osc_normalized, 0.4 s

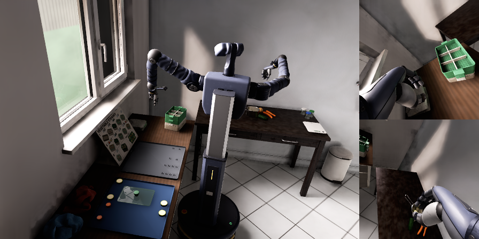R 703 -284 467, 1 0 -100, 61 79 1, 14, tips 15 32 125, 21 61 125, 4 61 126, -12 62 122, -28 63 109. L 215 572 276, 0 0 -100, -97 -25 0, 19, tips 15 -30 125, 24 -64 125, 6 -64 125, -10 -40 66, -21 -39 59. Base. Camera -1601 -106 1119, 86 22 -45, 27 -96 5

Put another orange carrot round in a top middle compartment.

[0.004, 0.007, -0.002, 0.000, 0.000, 0.000, 0.72, 0.000, 0.000, 0.000, 0.000, 0.000, 0.000, 0.000, 0.000, 0.000, 0.000, 0.000, 0.000, 0.000, 0.000, 0.000, -0.005, 0.005, -0.002, 0.000, 0.000, 0.000, 0.60, 0.000, 0.000, 0.000, 0.000, 0.000, 0.000, 0.000, 0.000, 0.000, 0.000, 0.000, 0.000, 0.000, 0.000, 0.000, 0.010, 0.000, 0.118]
